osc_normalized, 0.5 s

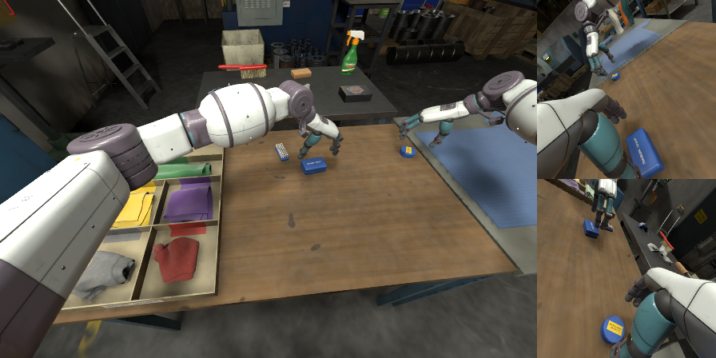R 774 -661 889, 7 -4 -100, 58 82 1, 85, tips 21 5 153, 29 111 155, 5 111 155. L 737 -246 891, 8 1 -100, -13 99 0, 111, tips 21 8 153, 30 -124 155, 6 -123 155. Base. Head -6 50. Camera 206 -9 1406, 63 -6 -77, -10 -100 0

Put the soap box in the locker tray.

[0.003, -0.004, -0.001, 0.000, 0.000, 0.000, -0.44, 0.000, 0.000, 0.000, 0.000, 0.000, 0.000, 0.000, 0.000, 0.000, 0.000, 0.000, 0.000, 0.000, 0.000, 0.000, -0.99, 0.000, 0.010, -0.003, 0.001, -0.012, -0.003, 0.002, -0.012, 0.000, 0.000, 0.000, 0.000, 0.000, 0.000]
